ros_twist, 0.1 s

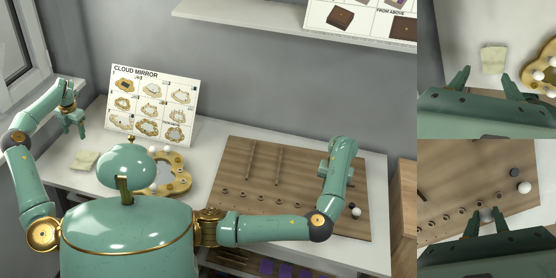R 341 -685 111, -1 -1 -100, -47 -88 1, 30. L 674 269 141, 0 -1 -100, -46 -89 0, 70. Base. Camera -585 -162 1163, 76 -7 -65, -7 -100 2

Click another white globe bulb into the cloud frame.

right_twist: {linear: {x: 0.071, y: 0.206, z: -0.005}, angular: {x: 0.00, y: 0.00, z: 0.00}}
right_gripper: {position: 0.024}
left_twist: {linear: {x: 0.000, y: 0.000, z: 0.000}, angular: {x: 0.00, y: 0.00, z: 0.00}}
left_gripper: {position: 0.070}
cmd_vel: {linear: {x: 0.000, y: 0.000}, angular: {z: 0.00}}
